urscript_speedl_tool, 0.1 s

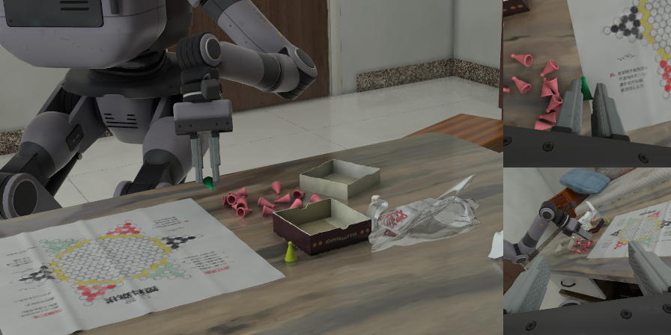R -539 300 1465, 88 7 -46, -46 34 -82, 94. L -98 456 1314, 2 92 -39, -100 0 -6, 16. Camera 522, -2 32 95, 100 6 0

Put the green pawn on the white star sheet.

speedl(in_tool([0.000, 0.000, 0.001, 0.00, 0.00, 0.00]), a=5) # right
rq_move(0) # right
speedl(in_tool([0.099, 0.138, 0.023, -0.07, 0.00, 0.15]), a=5) # left
rq_move(214) # left
